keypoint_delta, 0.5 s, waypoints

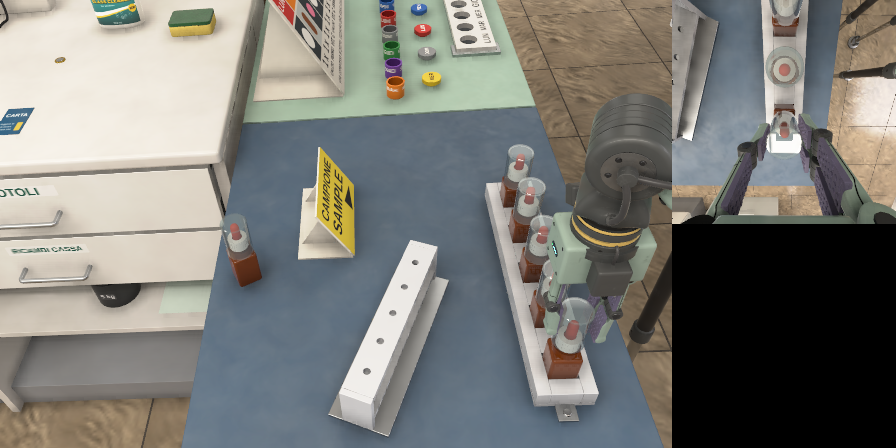R 224 592 413, 0 100 0, 100 0 -1, 35. Base. Camera 715, -6 71 70, 100 8 0

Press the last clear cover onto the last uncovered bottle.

R500504500510500500490500500 B500500500
